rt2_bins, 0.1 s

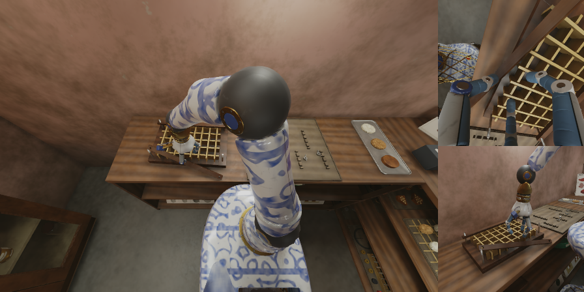R 363 302 113, 8 8 -99, 99 -13 7, 56, tips 0 -33 147, 34 18 147, -32 19 147. Base. Head 0 57. Camera 10 151 728, 54 0 -84, 0 -100 0

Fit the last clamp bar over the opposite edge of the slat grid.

0 121 127 128 127 108 118 154 128 128 128 127 129 128 128 128 128 128 128 128 128 128
